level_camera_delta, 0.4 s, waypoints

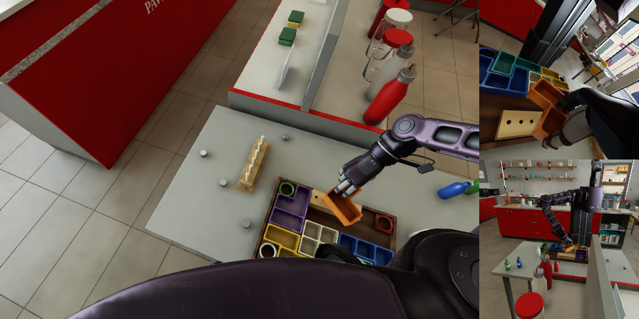R 301 567 225, 1 100 0, -85 1 -52, 45, tips 12 11 107, 22 68 106, 2 68 106, -8 34 56, -18 33 50. Base. Camera 700, 0 88 48, 100 0 0

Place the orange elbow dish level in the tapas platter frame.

R568514452500437499485t502533494i498485498m500484495r500500500l500499500
